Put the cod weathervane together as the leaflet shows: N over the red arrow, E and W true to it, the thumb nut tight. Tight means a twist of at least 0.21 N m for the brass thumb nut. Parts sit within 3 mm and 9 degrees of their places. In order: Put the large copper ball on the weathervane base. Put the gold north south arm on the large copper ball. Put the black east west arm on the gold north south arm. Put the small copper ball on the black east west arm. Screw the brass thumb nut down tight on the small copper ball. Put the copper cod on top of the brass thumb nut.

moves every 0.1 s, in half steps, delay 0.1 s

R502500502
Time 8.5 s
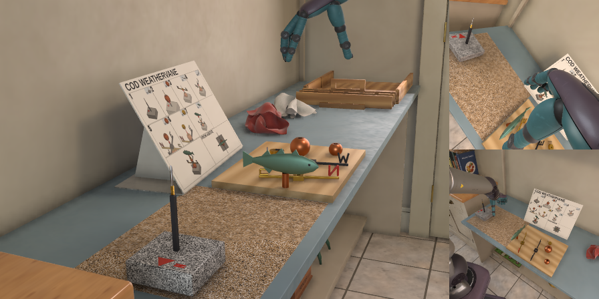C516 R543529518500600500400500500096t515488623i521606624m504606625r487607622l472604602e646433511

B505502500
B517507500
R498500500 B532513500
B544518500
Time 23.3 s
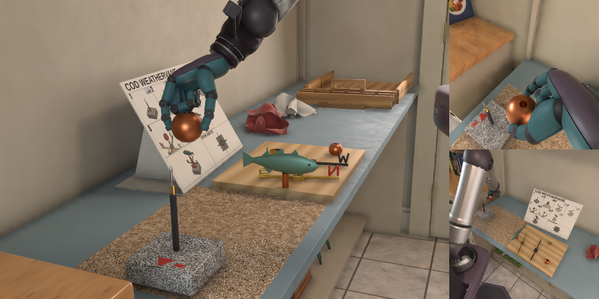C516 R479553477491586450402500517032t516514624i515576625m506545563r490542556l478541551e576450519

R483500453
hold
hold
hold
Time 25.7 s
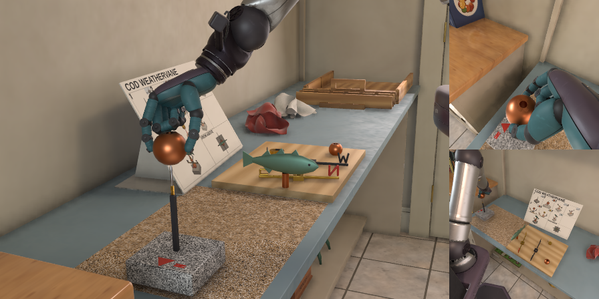C516 R475556459491586451402500518032t516514624i515576625m506545563r490542556l478541551e568454506

R504524502
R502530502
R500534504
R500538504e467540552
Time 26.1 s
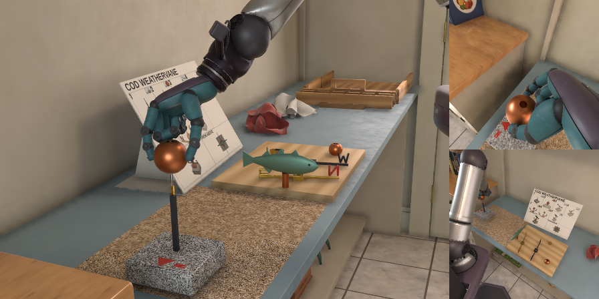C516 R475560458491586451402500518032t516514624i515576625m506545563r490542556l478541551e565456510

R502540504e468544556
R504540502e469548554
R504538502
R502532502
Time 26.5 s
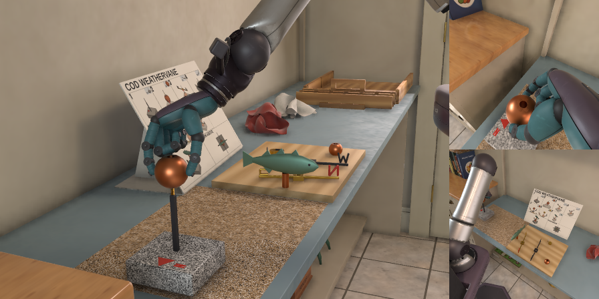C516 R475567459491587451402500518032t516514624i515576625m506545563r490542556l478541551e560463518

R502524502
hold
hold
hold
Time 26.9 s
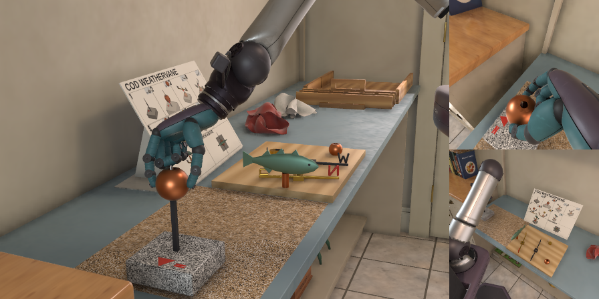C516 R475571459491586451402500518032t516514625i515576625m506545563r490542556l478541551e558468522

hold
R502520502
R502542502
R502560502
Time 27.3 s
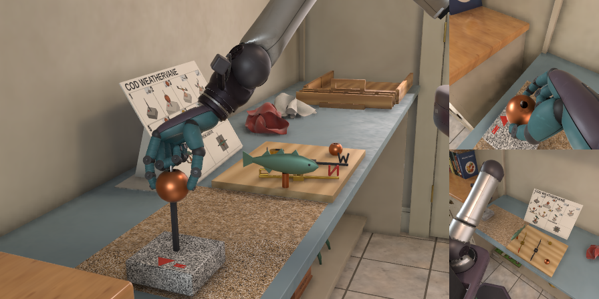C516 R475573458491586451402500518032t516514625i515576625m506545563r490542556l478541551e557468523

R502566502
R502566504t499521496l500501500
R502568504
R502568504
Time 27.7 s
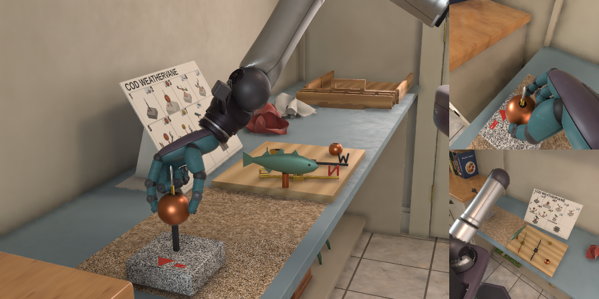C516 R475583458491586451402500518032t516514625i515576625m506545563r490542556l478542551e552478528

R502566504
R502552502
R502536502
R502520502
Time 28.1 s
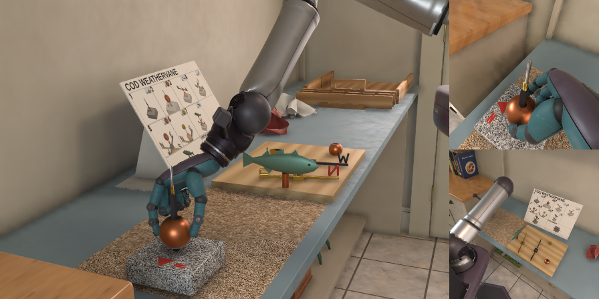C516 R475593458491586451402500518032t516514624i515576625m506545563r490543556l478542551e548489532

R502512502
hold
hold
hold
Rt500520497i502482497r500501500
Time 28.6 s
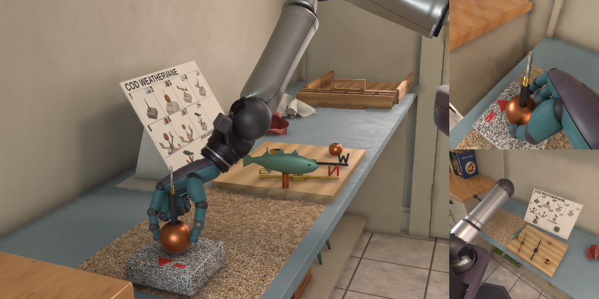C516 R475595458491586450402500518032t516514624i515576625m506545563r490543556l478542551e547492533

Rt499510500i501493501m500500501
Rt499496502i500511502m500499505r500499502l501499501
Rt499480500i500525499m500500506r500499504l500500503
Rt499475498i500525498m500498508r500499506l501499503
Rm500500507r500499504l500499505
Ri500508498
